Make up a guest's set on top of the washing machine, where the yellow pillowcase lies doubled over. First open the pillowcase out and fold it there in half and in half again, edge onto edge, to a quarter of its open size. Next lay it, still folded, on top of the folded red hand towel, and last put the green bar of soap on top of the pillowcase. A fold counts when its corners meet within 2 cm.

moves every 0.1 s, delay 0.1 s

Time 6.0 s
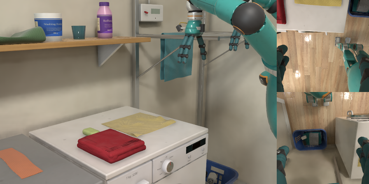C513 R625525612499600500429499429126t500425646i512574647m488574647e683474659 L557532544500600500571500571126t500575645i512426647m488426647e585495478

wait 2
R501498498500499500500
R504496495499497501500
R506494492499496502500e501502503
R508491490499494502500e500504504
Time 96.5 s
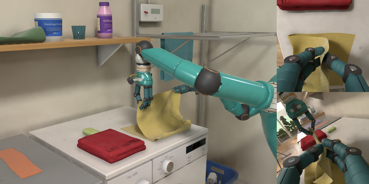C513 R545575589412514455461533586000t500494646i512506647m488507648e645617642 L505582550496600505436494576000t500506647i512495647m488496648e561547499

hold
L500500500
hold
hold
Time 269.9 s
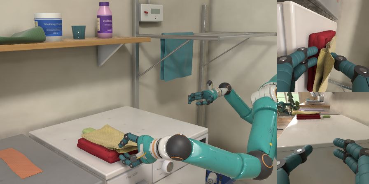C513 R574597620418518446444492583039t500472645i512528646m488528647e677637658 L489600481431538562471407525018t500518645i512482646m488483646e596604465

L502499498494500494500
hold
hold
hold
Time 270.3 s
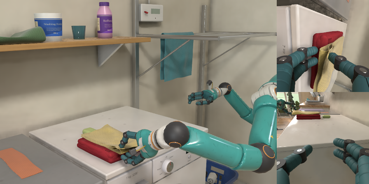C513 R574597620418518446444492583039t500472645i512528646m488528647e677637658 L490600481434547559465412531018t500518645i512482646m488483646e596601463

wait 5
L499498500t500501500i500499500m500499500
L499497501t500507501i500493501m500492501
L499497501t500516501i500484501m500483501
L499497500t500519500i500481500m500481500
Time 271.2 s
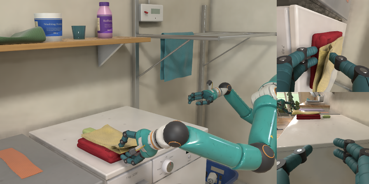C513 R574597620418518446444492583039t500472645i512528646m488528647e677637658 L490599481434547559465412531026t500522646i512479647m488479647e596600463

L499497500
L501497500
L505496495
L509495490
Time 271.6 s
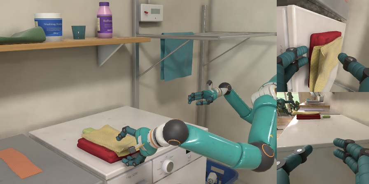C513 R574597620418518446444492583039t500472645i512528646m488528647e677637658 L490598481434547559465412531059t500539646i512462647m488463647e596599463

L511492489
L509488491498501501500
L504481494492504502500
L499476499487508504500
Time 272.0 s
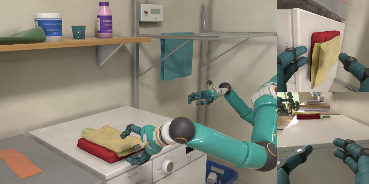C513 R574597620418518446444492583039t500472645i512528646m488528647e677637658 L494594476434548559466412534060t500539646i512462647m488462647e598595461

L496475502485509504500
L494476503484509504500
L491480505484508505500
L488485507485508505500
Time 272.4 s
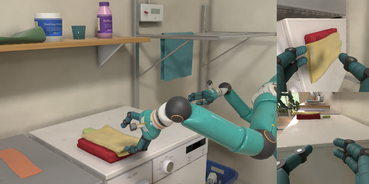C513 R574597620418518446444492583039t500472645i512528646m488528647e677637658 L492584477439557555477421557060t500539646i512462647m488462647e592584461

L484489510485508504500
L482493512485508504500
L480496514484508505500
L479499514484508505500
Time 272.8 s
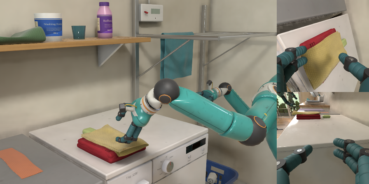C513 R574597620418518446444492583039t500472645i512528646m488528647e677637658 L485580482441565548490435576060t500539646i512462647m488462647e584575464

L480500514485508504500
L480500514485509504500
L480500514484509505500
L480500514484508505500
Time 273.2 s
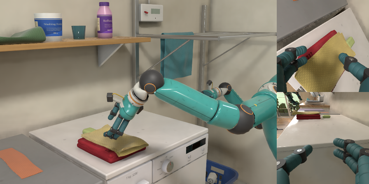C513 R574597620418518446444492583039t500472645i512528646m488528647e677637658 L476580487443572539504455589060t500539646i512462647m488462647e577568470

L480500514485508505500
L479500514485508505500
L478501515485508505500
L478502516484508504500
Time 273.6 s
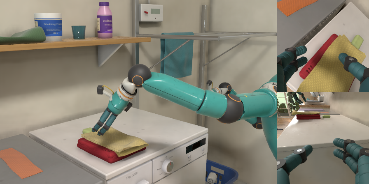C513 R574597620418518446444492583039t500472645i512528646m488528647e677637658 L467580493442576529518478596060t500539646i512462647m488462647e570561478

L478504515484508504500
L478505514485508505500
L479508513485509505500
L481510513485509505500
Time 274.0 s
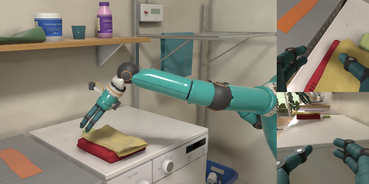C513 R574597620418518446444492583039t500472645i512528646m488528647e677637658 L457583500440578518531502595060t500539646i512462647m488462647e564554488

L480512513484508505500
L480514513485507505500
L483515511488506504500
L488516508493504503500
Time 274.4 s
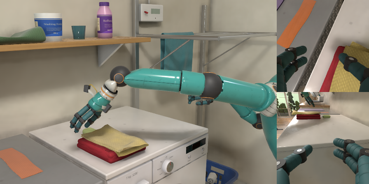C513 R574597620418518446444492583039t500472645i512528646m488528647e677637658 L449589505437577508541525588060t500539646i512462647m488462647e560549499

L493517505497502501500
L496516503
L498510501
hold
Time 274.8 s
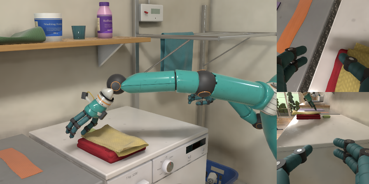C513 R574597620418518446444492583039t500472645i512528646m488528647e677637658 L446596507436577506543529585060t500539646i512462647m488462647e558549503

hold
hold
L501502501
L501505502
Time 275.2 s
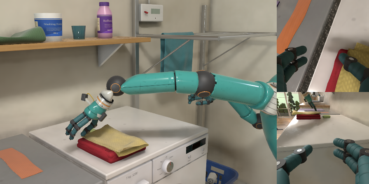C513 R574597620418518446444492583039t500472645i512528646m488528647e677637658 L446596507436577506543529585060t500539646i512462647m488462647e558549503

L501506501
L501505500
L500503500
hold
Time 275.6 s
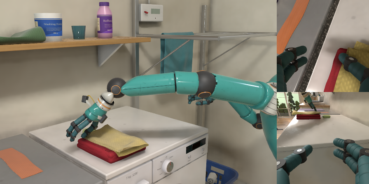C513 R574597620418518446444492583039t500472645i512528646m488528647e677637658 L446598507436577506543529586060t500539645i512462647m488462647e558550502

hold
hold
L499502501
L498502502t500501500
L498501503
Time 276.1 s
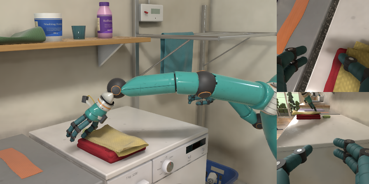C513 R574597620418518446444492583039t500472645i512528646m488528647e677637658 L446598507436577506543529586059t500538645i512462647m488462647e558550503

L498501504
L498501504t500502500
L498501503
L498501502t500503501
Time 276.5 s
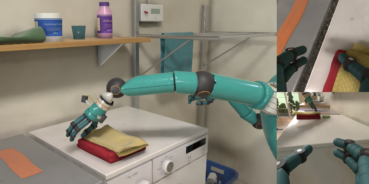C513 R574597620418518446444492583039t500472645i512528646m488528647e677637658 L446598508436577506543529586059t500538645i512462647m488462647e558550505

hold
hold
Lt500504500
L499500500
L500496500
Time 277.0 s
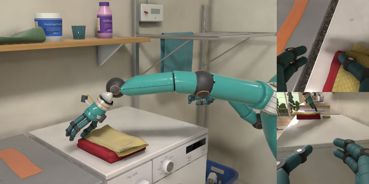C513 R574597620418518446444492583039t500472645i512528646m488528647e677637658 L445598509436577506543529586060t500539645i512462647m488462647e557550505

L501492500
L505491501t500499500
L509493503t500498500
L513498505
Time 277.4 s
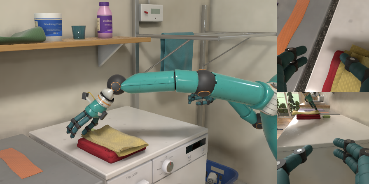C513 R574597620418518446444492583039t500472645i512528646m488528647e677637658 L447595509436577506543529585061t500541645i512462647m488462647e559548501

L514503506
L508507504
L503509502499500500500
L501508500
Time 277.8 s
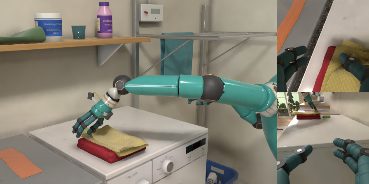C513 R574597620418518446444492583039t500472645i512528646m488528647e677637658 L451597512436577506543529585061t500540645i512462647m488462647e562551493

L500506500
L500505499
hold
hold
hold
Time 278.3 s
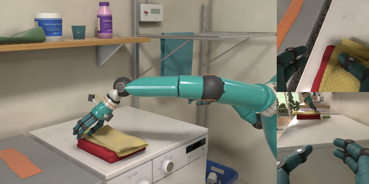C513 R574597620418518446444492583039t500472645i512528646m488528647e677637658 L451598512436576507543529585059t500538645i512462647m488462647e562552493

hold
Lt500502501
hold
L499503499t500503501
L499503501
L499503502
L499503503
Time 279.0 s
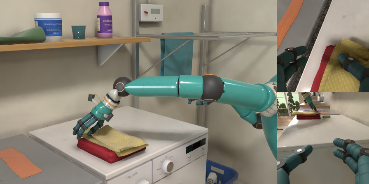C513 R574597620418518446444492583039t500472645i512528646m488528647e677637658 L451598512436577506543529585058t500537646i512462647m488462647e562551493

L499503504t500504500
L499503504t500505500
L499503503
Lt500507501
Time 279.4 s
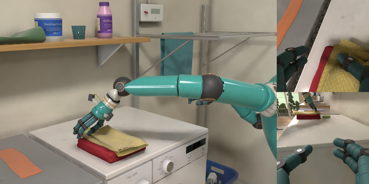C513 R574597620418518446444492583039t500472645i512528646m488528647e677637658 L451598514436577506543529585057t500536645i512462647m488462647e562551494

Lt500507501
Lt500508501
hold
L499503501t500508501
Lt500509501
hold
Lt500509501
Lt500509500
hold
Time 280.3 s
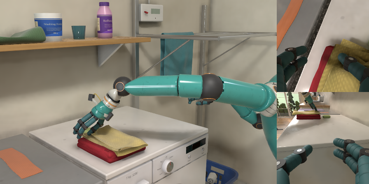C513 R574597620418518446444492583039t500472645i512528646m488528647e677637658 L451598514436576506543529585059t500538645i512462647m488462647e562551494

Lt500509500
Lt500509501
Lt500509501
Lt500509501
L499503500
L499499500
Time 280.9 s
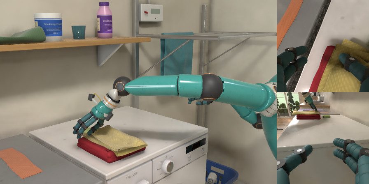C513 R574597620418518446444492583039t500472645i512528646m488528647e677637658 L451598514436576506543529585061t500540645i512462647m488462647e562551494

L498496500
L495496497t500505500
L492497493
L489498491t500495500
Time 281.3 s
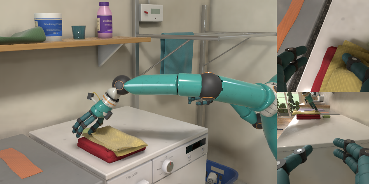C513 R574597620418518446444492583039t500472645i512528646m488528647e677637658 L450596512436577506543529585068t500547646i512462647m488462647e561549498

L488499491t500493500
L488500491
L489501492
L494501495501501501500
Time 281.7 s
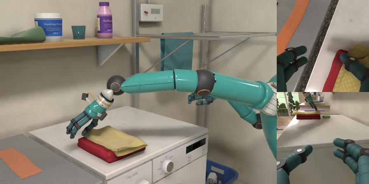C513 R574597620418518446444492583039t500472645i512528646m488528647e677637658 L445597508436577505543530585061t500541646i512462647m488462647e556551508

hold
L500500500500500500500
hold
hold
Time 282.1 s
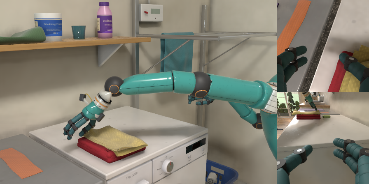C513 R574597620418518446444492583039t500472645i512528646m488528647e677637658 L444597507436577506543529585061t500540646i512462647m488462647e556551509

L500489499
L500478499
L502476503501500500500
L506481508502501499500
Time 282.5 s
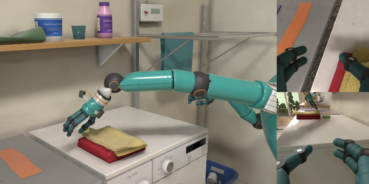C513 R574597620418518446444492583039t500472645i512528646m488528647e677637658 L444591507436577506543529585061t500540646i512462647m488462647e556550510

L511488514503502497500
L514493520504503495500
L516496524505504494500
L517498524505504495500
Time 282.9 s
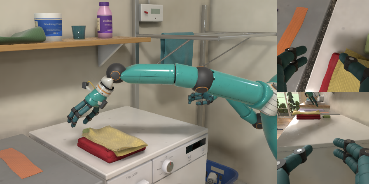C513 R574597620418518446444492583039t500472645i512528646m488528647e677637658 L449586515440579512548523585061t500540646i512462647m488462647e558545506

L511498515503503497500
L504499505
hold
hold
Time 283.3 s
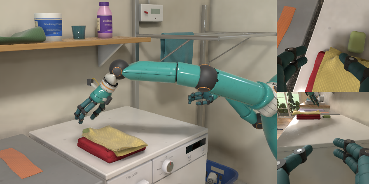C513 R574597620418518446444492583039t500472645i512528646m488528647e677637658 L452585520444581517551518584061t500540646i512462647m488462647e560545503

L498502507506495499500
L496503515512490499500
L495504519514488499500
L495504518514488499500
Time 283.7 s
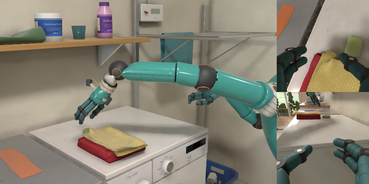C513 R574597620418518446444492583039t500472645i512528646m488528647e677637658 L451586524443579521543508590061t500540646i512462647m488462647e559545505

L495504518515489498500
L495504517514489498500
L496507514511491499500
L498509511508493500500
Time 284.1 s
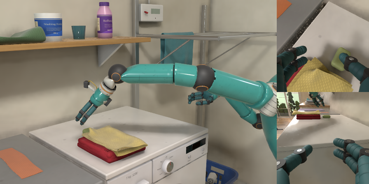C513 R574597620418518446444492583039t500472645i512528646m488528647e677637658 L449588532440576527527487595061t500540646i512462647m488462647e558545507

L500513504
L501514501
L504510500
L506505500
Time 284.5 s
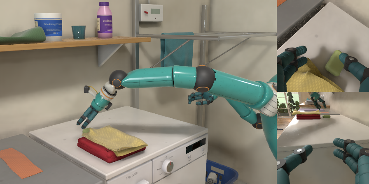C513 R574597620418518446444492583039t500472645i512528646m488528647e677637658 L449593534439574528523483596061t500540646i512462647m488462647e559546505

L508502499
L507502499
L507502500
L507503500500500499500
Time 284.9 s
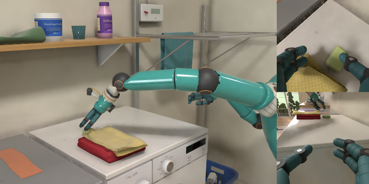C513 R574597620418518446444492583039t500472645i512528646m488528647e677637658 L452594534439574528523482596061t500540646i512462647m488462647e561547498

L507503499
L506502499
L507503500
L506503500
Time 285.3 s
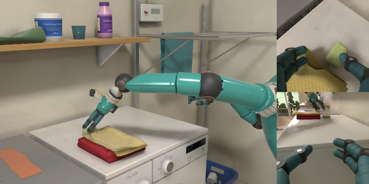C513 R574597620418518446444492583039t500472645i512528646m488528647e677637658 L455595534439574528523482596061t500540646i512462647m488462647e562551493

hold
L501500500
hold
hold
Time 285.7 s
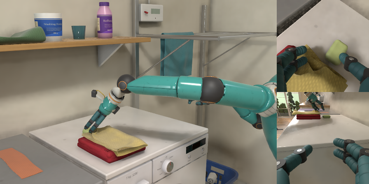C513 R574597620418518446444492583039t500472645i512528646m488528647e677637658 L456595534439574529523482596061t500540646i512462647m488462647e562553492

L502501500
L504502501
L504502501
L502501501
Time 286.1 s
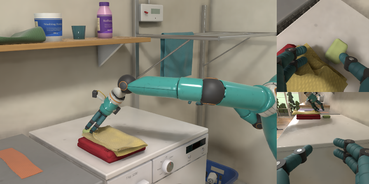C513 R574597620418518446444492583039t500472645i512528646m488528647e677637658 L457596534439574529523482596061t500540646i512462647m488462647e563554490

L499501500
L496501500
L495500499
L494499499
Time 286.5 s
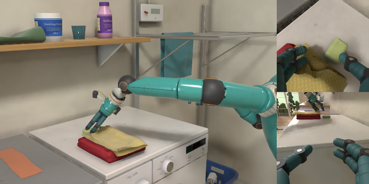C513 R574597620418518446444492583039t500472645i512528646m488528647e677637658 L457596534440574529523482596061t500540646i512462647m488462647e562553492

L494500499
L494500499
hold
hold
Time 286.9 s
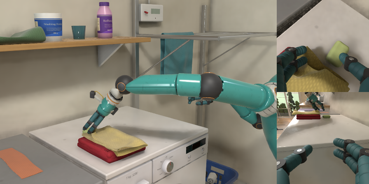C513 R574597620418518446444492583039t500472645i512528646m488528647e677637658 L454596534440574529523482596061t500540646i512462647m488462647e561549496

hold
hold
L503500501
L507500501
L509500501
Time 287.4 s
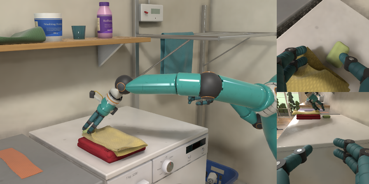C513 R574597620418518446444492583039t500472645i512528646m488528647e677637658 L455596534440574528523482596061t500540646i512462647m488462647e562552493

L509500501
L506501501
L502503500
hold
